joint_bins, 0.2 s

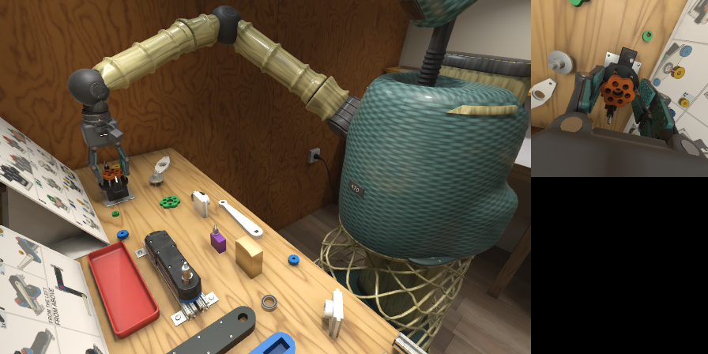R joints 131 37 39 89 -57 -71 -75, 821 -311 91, 0 -1 -100, 96 28 0, 57. Torso joints 454. Base. Camera 714 500 485, -37 -79 -49, -92 40 4

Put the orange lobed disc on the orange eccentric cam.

128 128 128 129 128 129 128 107 128 128 128 128
